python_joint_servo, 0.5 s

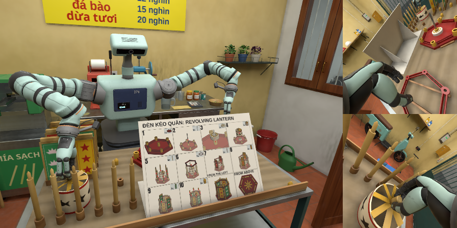R joints 102 73 -95 98 -132 75 -126, 588 -296 119, 0 0 -100, 94 -34 0, 10, tips 13 29 104, 18 51 105, 4 51 104. L joints 47 117 -40 108 148 -61 -13, 420 411 186, 0 0 -100, -82 57 0, 40, tips 13 -13 104, 18 -66 105, 4 -66 105. Torso joints 264. Base. Camera 1193 -221 510, -87 37 -33, 39 92 3
right.servo_j([1.774, 1.269, -1.656, 1.706, -2.302, 1.316, -2.202])
right.gripper.move(0.010)
right.move_thumb(0.013, 0.029, 0.104)
right.move_index(0.018, 0.051, 0.105)
right.move_middle(0.004, 0.051, 0.104)
left.servo_j([0.814, 2.040, -0.693, 1.884, 2.576, -1.058, -0.220])
left.gripper.move(0.040)
left.move_thumb(0.013, -0.013, 0.104)
left.move_index(0.018, -0.066, 0.105)
left.move_middle(0.004, -0.066, 0.105)
torso.move(0.264)
base.move(0.000, 0.000, 0.000)

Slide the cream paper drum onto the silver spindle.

right.servo_j([1.789, 1.272, -1.653, 1.701, -2.290, 1.329, -2.220])
right.gripper.move(0.000)
right.move_thumb(0.014, 0.040, 0.100)
right.move_index(0.017, 0.041, 0.102)
right.move_middle(0.004, 0.049, 0.103)
left.servo_j([0.814, 2.041, -0.693, 1.884, 2.576, -1.057, -0.221])
left.move_middle(0.004, -0.067, 0.105)
